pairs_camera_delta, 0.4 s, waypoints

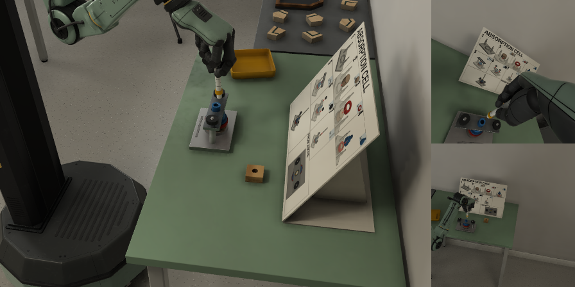R 2 -177 1197, 7 76 65, 88 26 -40, 1, tips 20 45 149, 31 64 150, 8 66 150, -14 52 67. Camera 851, -1 -76 -66

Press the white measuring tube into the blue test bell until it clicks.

position x=-4 y=+8 z=+18 rotation rx=+0.6 ry=-0.6 rz=-0.2 grip=-1 thumb thumb_x=+0 thumb_y=+7 thumb_z=-2 index index_x=-1 index_y=-3 index_z=-1 middle middle_x=+0 middle_y=-4 middle_z=-2 ring ring_x=+0 ring_y=-1 ring_z=+0
